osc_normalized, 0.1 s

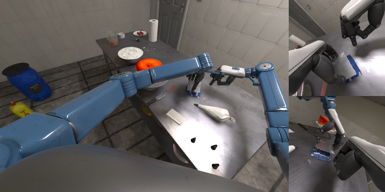R 879 -327 76, 4 41 -91, 35 85 40, 0, tips 30 62 114, 24 68 177, 9 62 105, -14 57 94, -32 55 85. L 851 -199 71, 0 0 -100, -99 13 0, 97, tips 21 -7 177, 30 -123 178, 6 -127 178, -18 -120 173, -39 -123 155. Camera 137 15 656, 65 16 -75, 23 -97 0

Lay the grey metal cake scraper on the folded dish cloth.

[0.000, 0.000, 0.000, 0.000, 0.000, 0.000, 1.00, 0.000, 0.000, 0.000, 0.000, 0.000, 0.000, 0.000, 0.000, 0.000, 0.000, 0.000, 0.000, 0.000, 0.000, 0.000, 0.003, 0.003, -0.046, 0.000, 0.000, 0.000, -0.20, 0.000, 0.000, 0.000, 0.000, 0.000, 0.000, 0.000, 0.000, 0.000, 0.000, 0.000, 0.000, 0.000, 0.000, 0.000]
